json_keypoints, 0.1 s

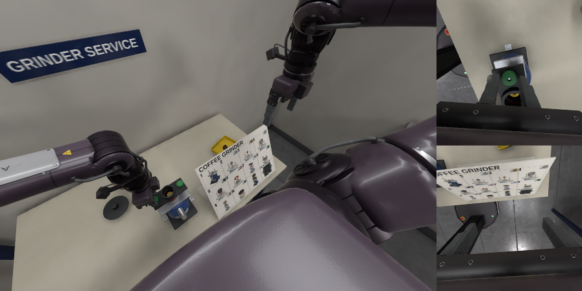R 283 -427 464, 0 0 -100, 0 -100 0, 110. L 405 18 225, -1 1 -100, 96 -29 -1, 32. Base. Camera 115 -50 752, 50 -39 -77, -62 -79 0
{"right": {"points": [283.5, -427.3, 583.7, 283.3, -362.0, 463.9, 283.3, -492.0, 463.6]}, "left": {"points": [405.4, 17.3, 345.2, 429.7, 10.3, 225.1, 379.8, 25.7, 225.4]}, "base": [0.0, 0.0, 0.000]}

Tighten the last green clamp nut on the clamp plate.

{"right": {"points": [283.6, -427.0, 583.8, 283.3, -361.8, 463.9, 283.3, -491.8, 463.7]}, "left": {"points": [404.3, 18.3, 340.6, 429.8, 23.9, 220.6, 378.7, 12.8, 220.6]}, "base": [0.0, -0.1, 0.000]}
